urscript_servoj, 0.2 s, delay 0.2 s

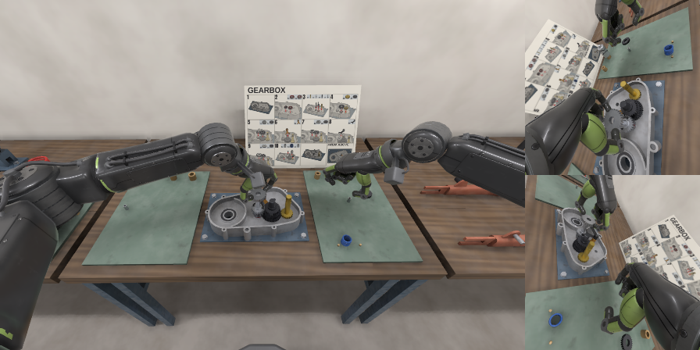R joints 86 62 -86 105 94 -54 -9, 490 -218 118, 0 0 -100, 64 77 0, 30, tips 15 16 107, 16 78 107, 6 43 74, -10 40 66, -21 39 59. L joints 81 29 -82 102 69 -66 25, 485 11 104, -3 8 -100, -65 76 8, 22, tips 17 -21 107, 17 -71 108, 6 -45 64, -10 -43 57, -22 -41 52. Torso joints 332. Base. Head 0 43. Camera 106 -1 538, 73 0 -68, 0 -100 0
servoj([1.4937, 1.0891, -1.4946, 1.8372, 1.6363, -0.9473, -0.1628]) # right
rq_move(176) # right
set_thumb([0.015, 0.016, 0.107]) # right
set_index([0.016, 0.078, 0.107]) # right
set_middle([0.006, 0.043, 0.074]) # right
set_ring([-0.010, 0.040, 0.066]) # right
set_little([-0.021, 0.039, 0.059]) # right
servoj([1.4209, 0.5104, -1.4230, 1.7867, 1.2003, -1.1605, 0.4300]) # left
rq_move(197) # left
set_thumb([0.017, -0.021, 0.107]) # left
set_index([0.017, -0.071, 0.108]) # left
set_middle([0.006, -0.045, 0.064]) # left
set_ring([-0.010, -0.043, 0.057]) # left
set_little([-0.022, -0.041, 0.052]) # left
set_torso([0.332])
set_base([0.000, 0.000, 0.0000])
set_head([-0.0007, 0.7511])

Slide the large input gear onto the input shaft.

rq_move(175) # right
set_little([-0.021, 0.039, 0.060]) # right
servoj([1.4286, 0.5015, -1.4261, 1.7734, 1.2211, -1.1816, 0.4215]) # left
rq_move(237) # left
set_thumb([0.016, -0.023, 0.105]) # left
set_index([0.018, -0.066, 0.106]) # left
set_ring([-0.011, -0.043, 0.057]) # left
set_little([-0.021, -0.040, 0.052]) # left
set_head([0.0012, 0.7510])
